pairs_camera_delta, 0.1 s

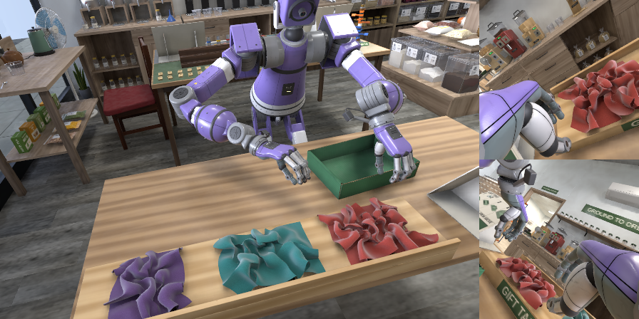R 168 53 821, 53 85 1, 47 -28 -83, 34, tips 15 22 124, 21 71 125, 4 72 125, -12 72 122. L 415 41 819, 11 87 49, -37 -42 83, 32, tips 15 -23 124, 21 -70 125, 4 -70 125, -13 -71 121. Base. Camera 658, -7 -82 -57

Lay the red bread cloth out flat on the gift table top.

R: position x=+11 y=+13 z=+0 rotation rx=+1.7 ry=+2.5 rz=+2.8 grip=-2 thumb thumb_x=+0 thumb_y=+0 thumb_z=+0 index index_x=+0 index_y=-1 index_z=+0 middle middle_x=+0 middle_y=+0 middle_z=+0 ring ring_x=+0 ring_y=-2 ring_z=+0 | L: position x=+2 y=+6 z=-1 rotation rx=+0.9 ry=+4.3 rz=+2.9 grip=-1 thumb thumb_x=+0 thumb_y=+0 thumb_z=+0 index index_x=+0 index_y=+0 index_z=+0 middle middle_x=+0 middle_y=+0 middle_z=+0 ring ring_x=+0 ring_y=+2 ring_z=+0 | base forward=+0 left=+0 turn_left=+0.0
